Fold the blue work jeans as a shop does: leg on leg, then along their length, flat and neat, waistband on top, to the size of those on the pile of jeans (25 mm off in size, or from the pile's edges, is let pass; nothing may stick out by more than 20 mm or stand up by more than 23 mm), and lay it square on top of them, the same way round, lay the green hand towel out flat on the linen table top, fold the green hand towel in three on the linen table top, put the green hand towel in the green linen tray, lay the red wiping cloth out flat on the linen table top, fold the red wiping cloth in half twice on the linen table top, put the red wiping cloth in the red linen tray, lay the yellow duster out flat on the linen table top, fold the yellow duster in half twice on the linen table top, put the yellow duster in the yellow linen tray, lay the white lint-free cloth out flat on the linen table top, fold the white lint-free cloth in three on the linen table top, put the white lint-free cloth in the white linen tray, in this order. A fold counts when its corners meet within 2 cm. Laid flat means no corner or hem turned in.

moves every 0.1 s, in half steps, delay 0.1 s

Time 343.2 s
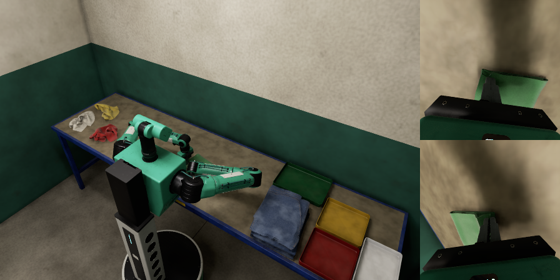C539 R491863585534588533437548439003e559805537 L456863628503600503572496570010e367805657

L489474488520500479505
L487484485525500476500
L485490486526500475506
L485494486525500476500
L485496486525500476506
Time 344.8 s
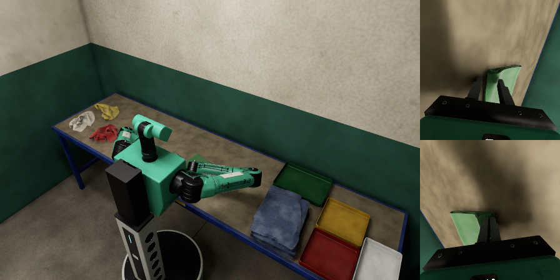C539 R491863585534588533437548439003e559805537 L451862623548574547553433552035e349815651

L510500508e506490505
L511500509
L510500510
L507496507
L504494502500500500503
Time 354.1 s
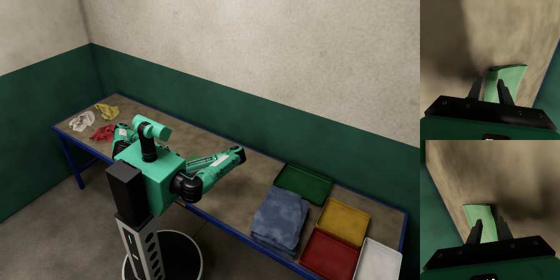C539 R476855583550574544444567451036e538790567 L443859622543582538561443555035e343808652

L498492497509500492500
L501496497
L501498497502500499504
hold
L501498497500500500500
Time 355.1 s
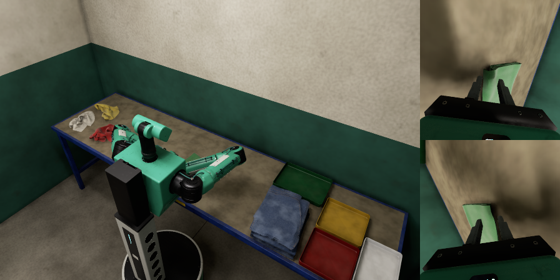C539 R476855583550574544444567451036e538790567 L443858622547577542558436551036e340810650

R502502499e499480503 L500496500489486502500
R504502499498500501500e502476503 L500496500484478501500
R504504499498500504500e503476501 L499496498480474502503e517500507
R504502499498500504500e504474499 L497494499479472505500
R504502499498500504500e502474499 L499494498481474504494
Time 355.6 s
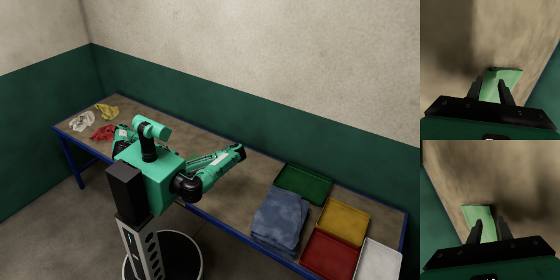C539 R477856584548576543443565449036e537786568 L442857622539584539548446569039e343810651

R503504498 L499496498480474502500
R504502499497500502500 L499494498478472503500
R504504499497500502500 L499496498478472503500
R504502499498500504500 L501494497481474504500
R503504498 L499496498481474504500
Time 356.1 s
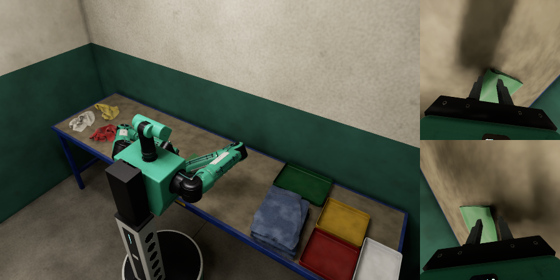C539 R478857584547578541442562448036e539782567 L442856623528591530529463588032e346810652

R503504498497500502500 L501496497480474502500
R503504501497500502500 L499496498478472503503
R503502501498500504500 L499498498481472504500
R504502499 L499498498483472504495
R504502499499500503500 L500498500488470504500
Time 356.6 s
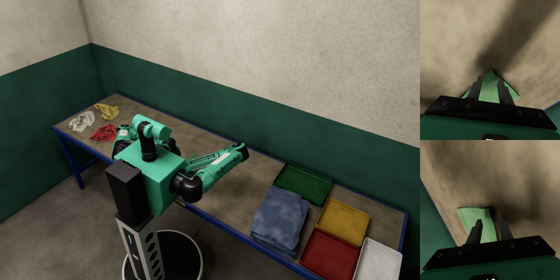C539 R479858584544581539440559446036e541782565 L442856622519597518506481598035e348811652

R504504499498500504500 L500500500489468502500
R504504499 L500502500489468502500
R503502501498500501500 L501500502488468504500
R503504501 L500500500488468504500
R503504501 L501502502489466502500
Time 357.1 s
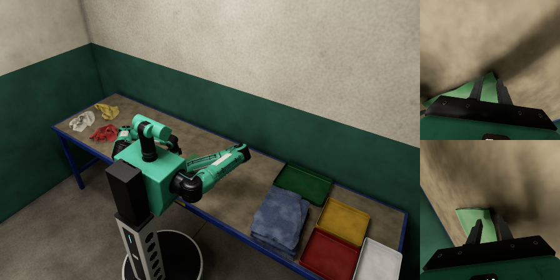C539 R480859585543582538439557445036e543782564 L442856623511599511477492597030e350813652

R502504499 L503504501491468504503
R502504499 L502504499489468505500
R503504501 L502502499488468504495e506504501
R503504501 L501502502489468502500
R503504498 L501502502489468502500
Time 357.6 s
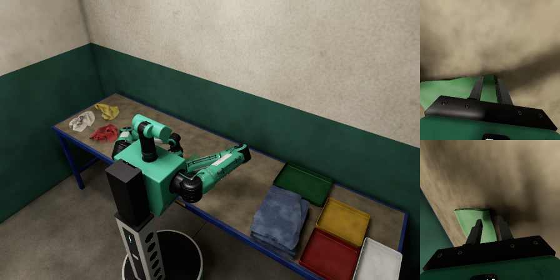C539 R481861586543582538439557445036e543783563 L442857624506600503448500586028e352816651

R503506498 L502502499489468502500
R502506499 L502504499491470504500
L502512499492480503500
R500500500 L502520499
L500514500500498500500
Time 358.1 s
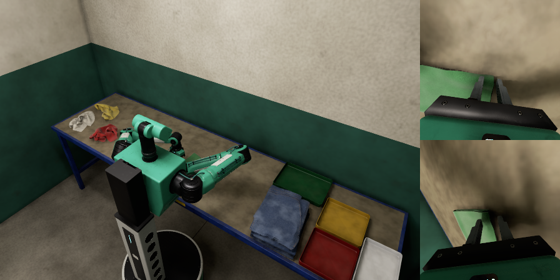C539 R481862586543582538439557445036e544784563 L443859624504600496430505571028e352818650

hold
R501500497
hold
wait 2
R507500503
R510500508
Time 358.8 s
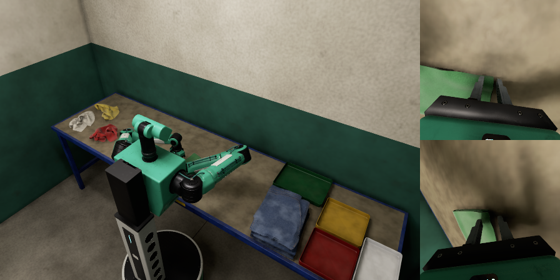C539 R481862586543582538439557445036e544784563 L443861625504600496429505570028e352819650

R514500510
R513500508500500500503
R509498506
R504494502500500500495e503490498
Re500490500
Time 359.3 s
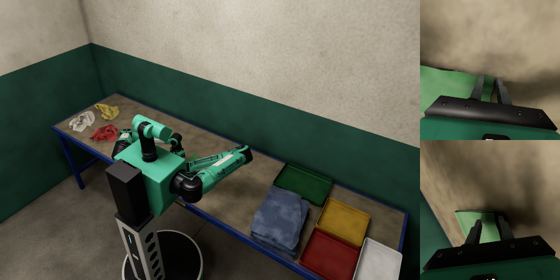C539 R484863588543582538439557445039e546783561 L443861625504600496429505570028e352819650

R501494497500500500497
R503494501
R504494502
R505494504
R506494501
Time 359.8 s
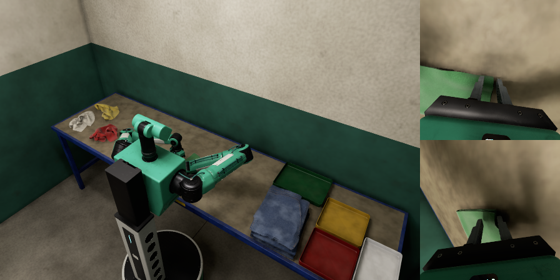C539 R485861589543582538439557445033e546781561 L443861625504600496429505570028e352819650

hold
R502498499500500500503
hold
hold
R501498497502500499496
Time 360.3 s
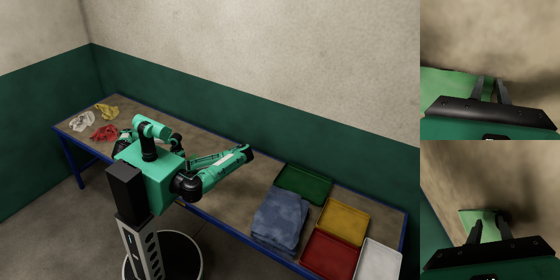C539 R486861590543582537439557445036e547780560 L443861625504600496429505570028e352819650

hold
hold
R499500498
hold
hold
R501498497501500502503
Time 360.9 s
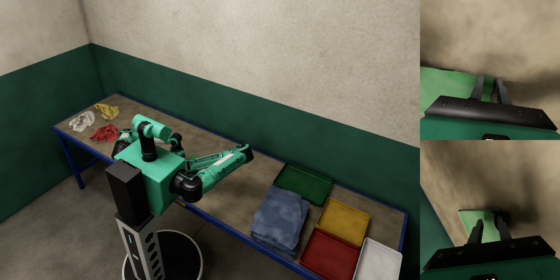C539 R485861590543582538439557445032e546780560 L443861625504600496429505570028e352819650

R503498501498500504500 L501502497
R505498504496500505495 L499506496
R507500503496500505500 L501506497
R507500503496500505494 L499506498
R503500501 L499506498
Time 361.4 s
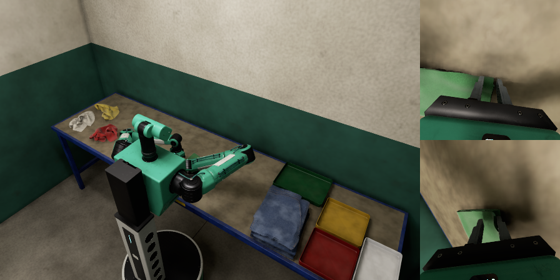C539 R487861591540584536437554444024e549779558 L443862624504600496429505570028e352819649

R498502497498500501494 L499506498
R497504495 L501504497
R498502497500500500494
R497502495
R497502495500500500496
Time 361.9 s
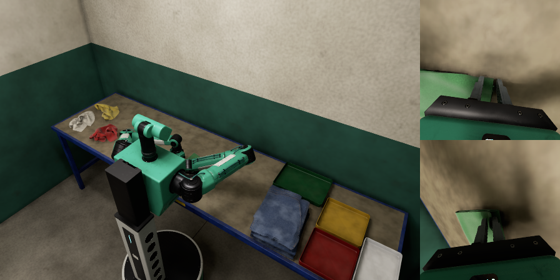C539 R486862590539585535436553444012e549780557 L443864624504600496429506570028e351820649

R497502495
R498502497500500500495
R497502495
hold
hold
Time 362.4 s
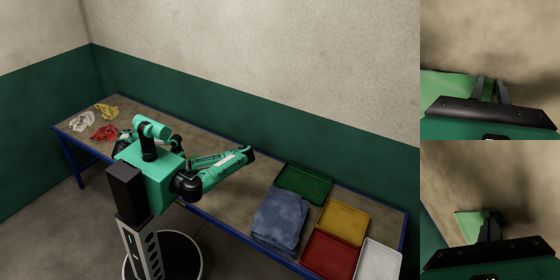C539 R485863590539585535436552443003e548781558 L443864624504600496429506570028e351820649

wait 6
L499504498
L499508498
L500512500
L500516500
L499518498
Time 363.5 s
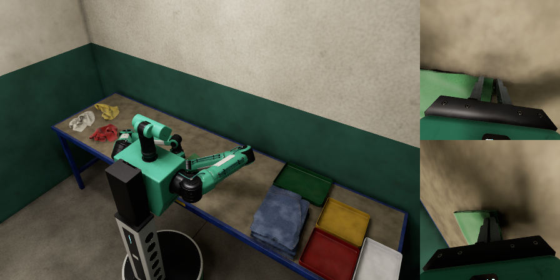C539 R485863590539585535436552443003e548781558 L443864625504600496429506570028e351820649

L498518497
L496516498
L496518501
hold
hold
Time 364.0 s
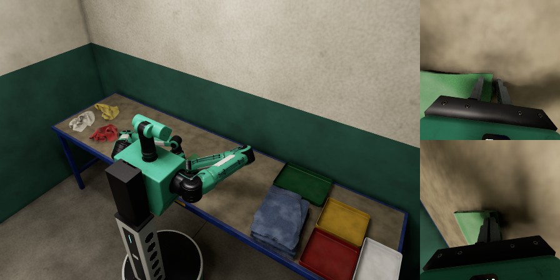C539 R485863590539585535436552443003e548781558 L443867624504600496429506570029e350821648

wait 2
L499504498
L499502498
hold
L499502498501500502496
hold
L501502497500500500495
L501500497
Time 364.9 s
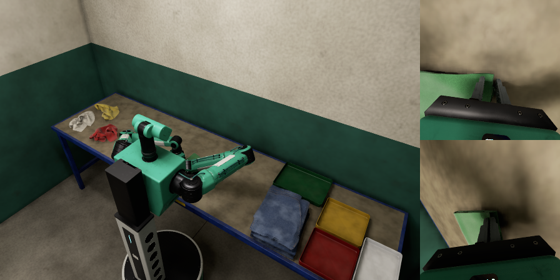C539 R485863590539585535436552443003e548781558 L443867624504600496429506570020e351821648

L501502497500500500496
L502502496
L502500496498500501496
L502500496
L502502496500500500497
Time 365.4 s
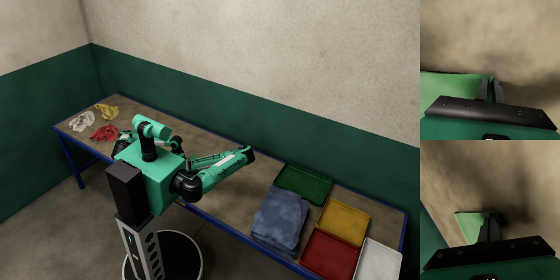C539 R485863590539585535436552443003e548781558 L443866624505600495429507570012e351821648

L501502494
L501500494500500500497
L502500496
L502502496
L504502495
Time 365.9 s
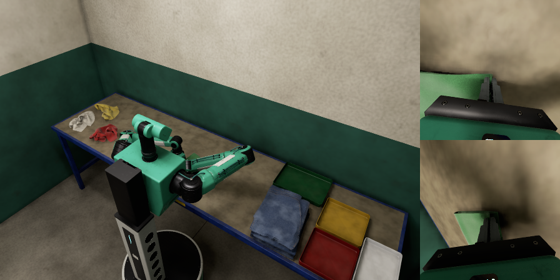C539 R485863590539585535436552443003e548781558 L444866623505600495429507570004e351821648

hold
L502500496500500500490
L501500497
hold
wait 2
R502486499502498499500 L502486499496500498500
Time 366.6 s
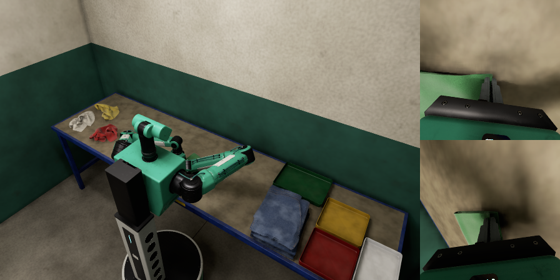C539 R485863590539585535436552443003e548781558 L444866623505600495429507571003e352822648

R504474502500496500500 L504468502493500493500
R506462505498494501500 L509450506488498489500
R508454509498494501500e515458483 L513440508485498489500e493490505
R514452513498496504500e518454477 L516438513482500491500e498482508
R519454516495498506500 L520442518480500492500e505480511
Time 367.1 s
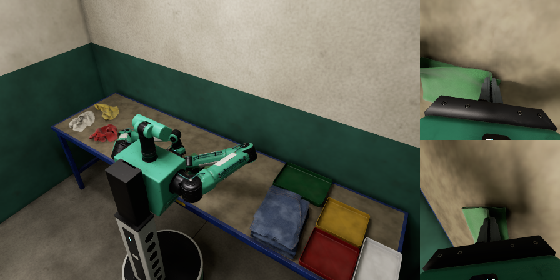C539 R487854592537586536439552440003e551775556 L446855625513598485430519569003e350819649

R523458518493500507500 L523444523481500494500
R525460522493500507500 L527448525482498495500
R527460525492500510500 L531450527484498499500
R528462527491500511500 L533456531487500502500
R528466527491500511500 L534458532488500504500
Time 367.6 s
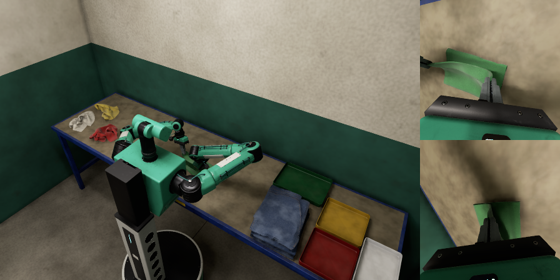C539 R493843598530591529435542437003e557765547 L453841632516594469430533564002e354815652

R529468528490500510500 L536460531488498504500
R532474529488500511500 L536464534491498504500
R533478531489500512500 L538470537490500507500
R533484531489500515500e507496483 L541478538490500507500
R534486532487500514500 L542482539491500508500e558468511
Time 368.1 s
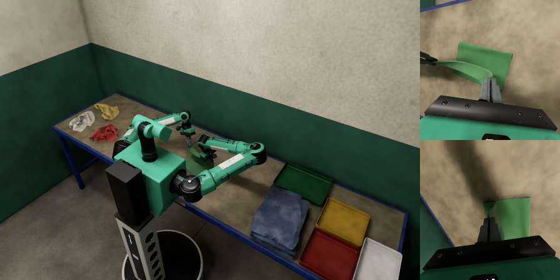C539 R502836606520596519431528433003e561761539 L463832642512590459428536560002e367811655

R534486535486500515500 L542482539492500510500e555454513
R536488534486500515500 L542484539491498508500e557448512
R536496531486500515500 L542494539493498507500e556456507
R534500532487500514500 L543500541493500507500e563468500
R534504535487500514500 L543506541493500507500
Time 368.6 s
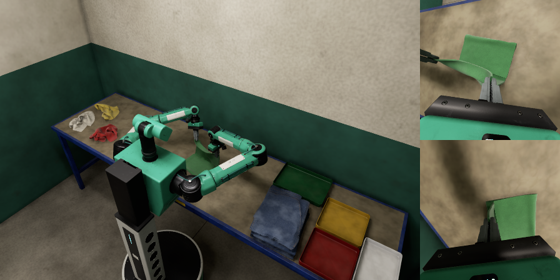C539 R512834616506600506429509431003e562762538 L475829654504587451425535556002e382800658

R533506533487500514500 L540506540493500507500
R527506525489500512500 L533504533496500505500e560478492
R521502517493500507500 L523502523498498504500e543470495
L510500510e525480497
R501496502498500501500 L501498502
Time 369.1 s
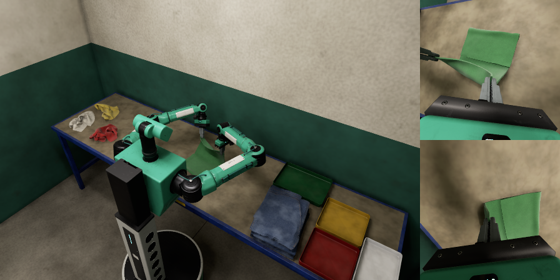C539 R519836623496600497428495430003e560767541 L484831663500584447423534554002e397794657

hold
L499498498500500500500
R499500498
hold
hold
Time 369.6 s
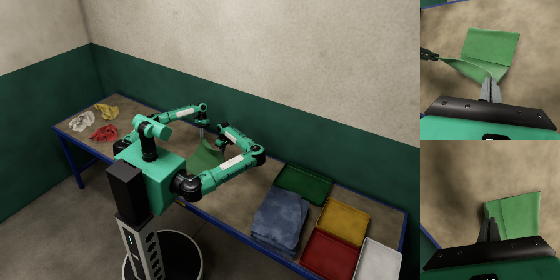C539 R519836624496600496428494430003e560766542 L484831663500585447423534554002e398793657

hold
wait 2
R502516499 L501520502503500498500
R504534502 L503540505505500494500
R503542505 L506550505505500494500
R502540503 L507546507505500494500
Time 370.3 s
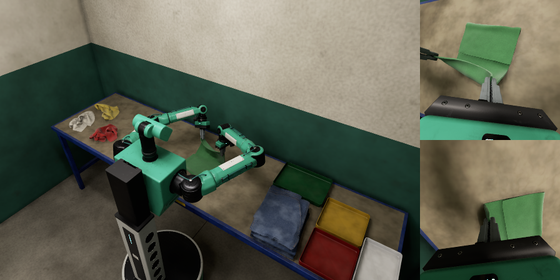C539 R520841624496600496429494430003e560769542 L485837664502586449424535555002e398795656

R500524500 L504526502
hold
L499498498502500499500
L499498498
hold
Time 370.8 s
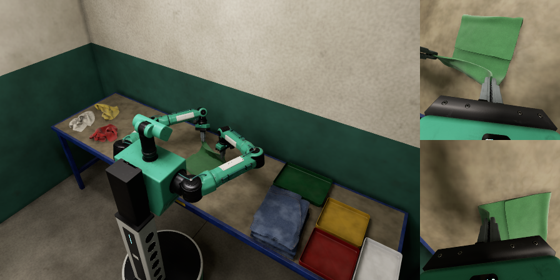C539 R520845625496600496429494430003e560772543 L486842665504587451425535557002e397798656

B504500500
B514500500
B524500501
B528500501
B523500500
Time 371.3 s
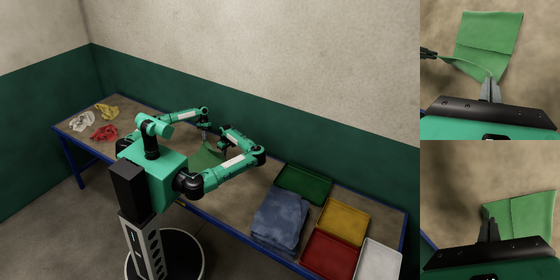C539 R524845630496600496429495430003e563772548 L489842670504587451425535556002e401798660

hold
hold
hold
hold
hold
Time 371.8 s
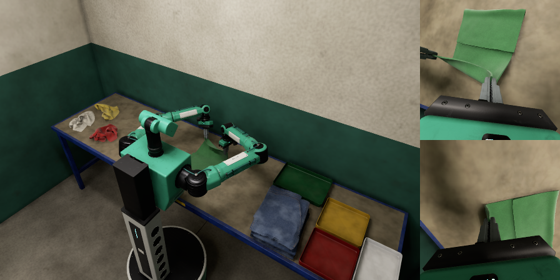C539 R526844633496600497429495430003e566772552 L491841673504587451425535557002e403798665

hold
hold
hold
hold
hold
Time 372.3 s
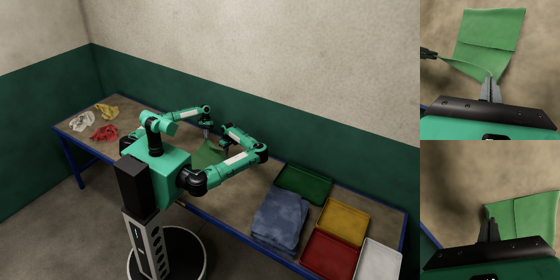C539 R526845634496600496429494430003e566772552 L492842674504587451425535556002e403798665

hold
R508508504497500502500 L509510503505500494500
R520518511496500505500 L520522511510500486500
R531530517495500506500 L531534517512498482500
R536536521493500507500 L539542524514498478500
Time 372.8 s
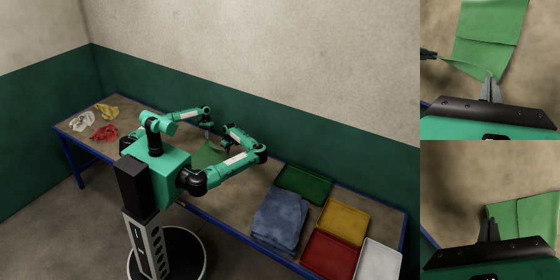C539 R529848636494600494429491430003e566774553 L495845676509589455427537558002e403799665

R534540521491500508500 L537548525516498477500
R529542521493500507500 L531548524516498477500
R524544520495500506500 L526548523514498478500
R518546519495500506500 L523550523512498482500
R515538514e478526528 L517544517506500488500
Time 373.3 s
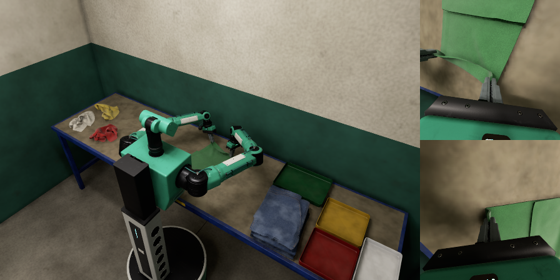C539 R538860642486598487430481431003e562783559 L504859683527590467434543562002e404806663

R510526510498500501500e482516520 L511530509503500493500e518510490
R505512504e489510512 L505512504e514500495
L500502500
hold
hold
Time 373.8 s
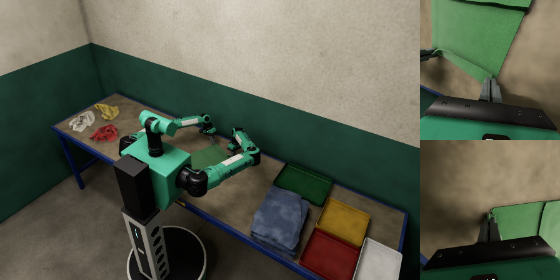C539 R540865644485598486430479432003e559786562 L506865685531590469436544563002e405809661

R502498499502500499515 L497498499505500504514
R503496501502500496512 L496496501508500509512
R503494501504498495500 L497496502510500510500
R499494503505498497507 L498494501508500509506
R501494502505498497500 L497494502508500509500
